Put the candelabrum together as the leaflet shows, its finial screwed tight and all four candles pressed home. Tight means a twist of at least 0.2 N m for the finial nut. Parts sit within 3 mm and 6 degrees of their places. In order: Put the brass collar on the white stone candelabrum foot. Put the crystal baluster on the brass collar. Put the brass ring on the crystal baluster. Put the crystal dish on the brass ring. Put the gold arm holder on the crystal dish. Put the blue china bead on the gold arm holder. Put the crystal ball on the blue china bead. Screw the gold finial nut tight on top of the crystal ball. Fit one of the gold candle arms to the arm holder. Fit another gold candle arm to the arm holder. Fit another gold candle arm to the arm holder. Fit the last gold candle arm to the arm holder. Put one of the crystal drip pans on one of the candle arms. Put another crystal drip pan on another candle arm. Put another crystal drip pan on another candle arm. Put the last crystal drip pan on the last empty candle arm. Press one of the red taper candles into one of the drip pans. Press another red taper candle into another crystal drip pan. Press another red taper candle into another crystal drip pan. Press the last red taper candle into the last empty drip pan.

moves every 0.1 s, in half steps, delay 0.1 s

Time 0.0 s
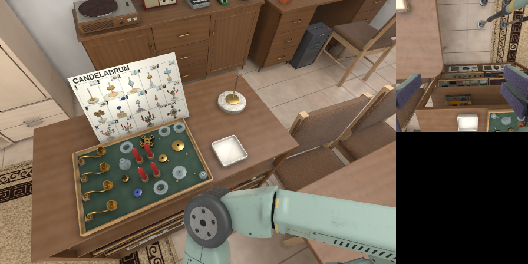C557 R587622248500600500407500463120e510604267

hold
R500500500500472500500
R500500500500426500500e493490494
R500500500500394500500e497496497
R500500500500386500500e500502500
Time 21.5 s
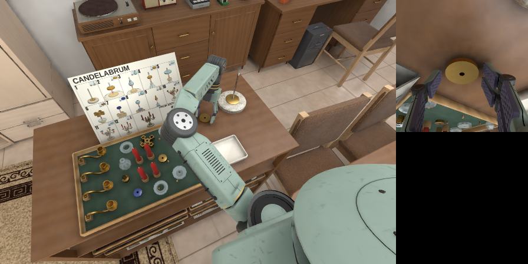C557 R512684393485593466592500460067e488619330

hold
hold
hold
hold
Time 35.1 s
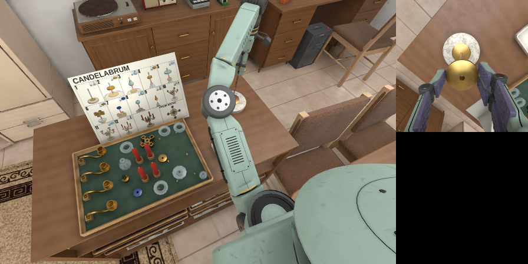C557 R548633420500600500466500406053e516608344

R500518500
R500516500
R500514500
R500508500
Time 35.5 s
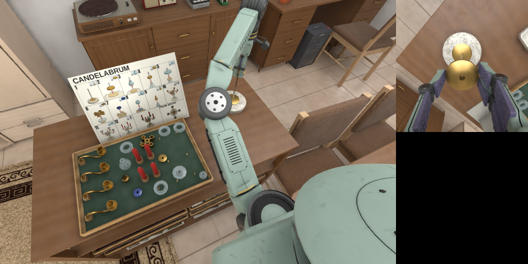C557 R548636420500600500466500406053e514610344

R500502500
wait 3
R500516500502500502509
R500530498503500505500
R500536498504500511500
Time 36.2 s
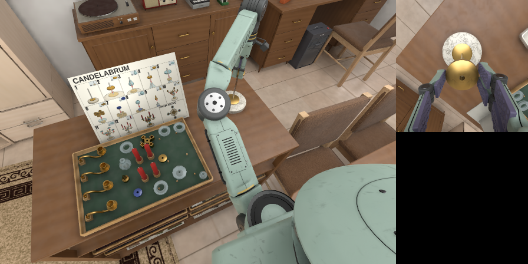C557 R548639420499600500466500406053e512612344

R502530498506500518500
R502530498507500522500
R502530498508500520500
R502530498508500520500
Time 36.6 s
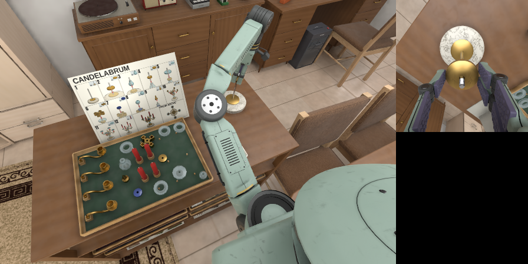C557 R548646420487599505466500406053e511612343

R502528498507500522500
R502530500507500522500
R502528500508500520500
R502530498508500520500
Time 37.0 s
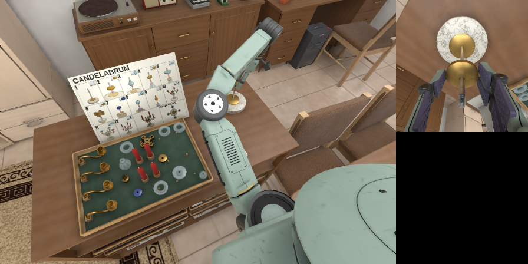C557 R549652420472595510466500406053e512612344

R502532498508500520500
R500542498505500515500
R500552500502500509500
R500560500
